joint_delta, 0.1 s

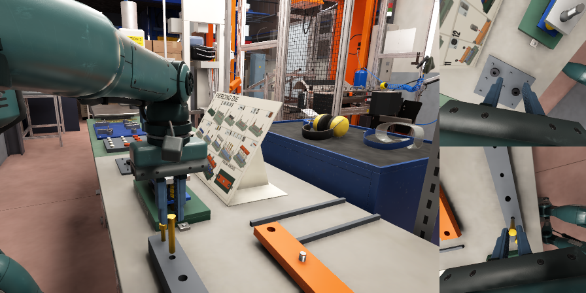R joints 104 66 -109 122 -88 82 -35, 378 -276 113, 0 0 -100, -100 1 0, 16. L joints 107 49 -107 99 100 -84 -28, 475 245 157, 0 0 -100, -97 -25 0, 40. Torso joints 420. Base. Camera 258 -681 337, 44 86 -25, 89 -45 1

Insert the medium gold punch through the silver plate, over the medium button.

R556461521505564541539490 L500500500499500500499500 B500500500
